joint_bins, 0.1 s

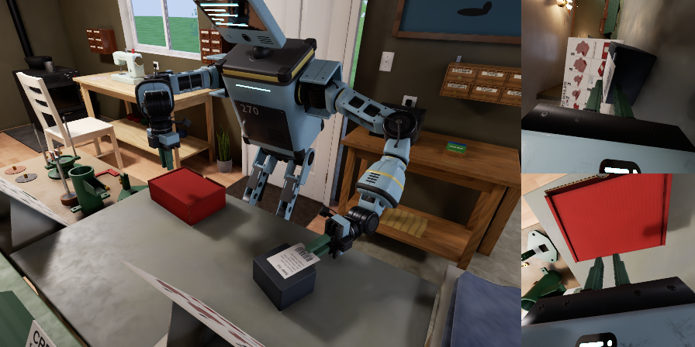R joints 115 11 -86 69 88 -94 63, 580 -41 967, 0 0 -100, 9 100 0, 18. L joints 88 76 -107 83 -109 -40 102, 572 495 875, 94 -33 -7, -7 2 -100, 20. Torso joints 423. Base. Camera 1121 714 1424, -72 -50 -48, -58 82 2

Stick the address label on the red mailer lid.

128 128 128 128 128 128 128 42 128 128 128 128 128 128 128 36 128 128 128 128
